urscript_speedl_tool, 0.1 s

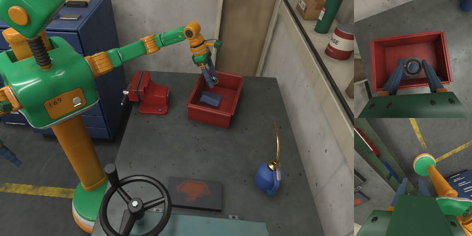R -472 584 409, 9 99 11, -76 0 65, 30. L 150 629 831, 42 89 -17, -37 -1 -93, 51. Camera 771, 0 72 70, 100 0 0

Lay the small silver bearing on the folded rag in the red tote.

speedl(in_tool([0.000, 0.000, 0.000, 0.00, 0.00, 0.00]), a=5) # right
rq_move(161) # right
speedl(in_tool([-0.080, -0.077, 0.117, 0.00, 0.00, 0.00]), a=5) # left
rq_move(118) # left
